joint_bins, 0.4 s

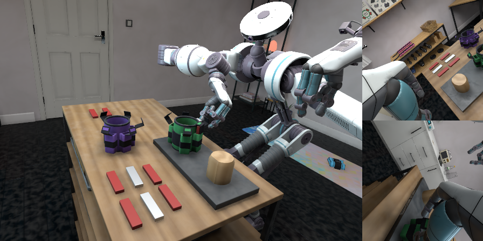R joints 127 10 -85 117 57 -59 2, 571 304 114, 56 11 -82, -20 98 0, 22, tips 22 28 153, 22 88 155, 9 53 90. L joints 27 76 59 105 84 -105 4, 499 671 304, 0 0 -100, -100 0 0, 19, tips 22 -31 154, 22 -86 155, 8 -54 93. Torso joints 280. Camera 980 1054 463, -34 -86 -39, -94 33 10

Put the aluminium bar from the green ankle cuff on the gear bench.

128 128 128 124 130 130 124 48 128 128 128 128 128 128 128 128 129 128 128 128 128 128 128 128 41 128 128 128 128 128 128 128 128 128 128
